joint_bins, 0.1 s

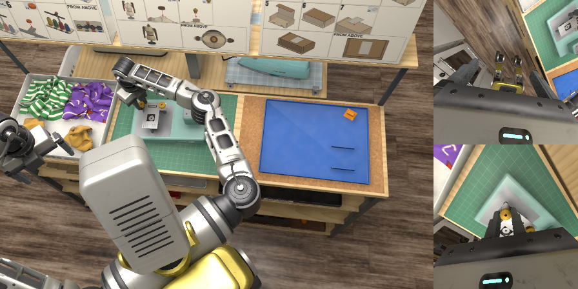R joints 83 21 -79 50 -100 92 -164, 597 -190 106, 0 1 -100, 22 -98 -1, 23. L joints 126 29 -83 86 -57 114 -114, 386 118 422, 0 0 -100, 0 -100 0, 110. Torso joints 445. Base. Camera -152 -64 1236, 36 -20 -91, -60 -80 -7

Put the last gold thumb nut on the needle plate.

127 129 129 130 127 128 169 0 128 128 128 128 128 128 128 255 128 128 128 128
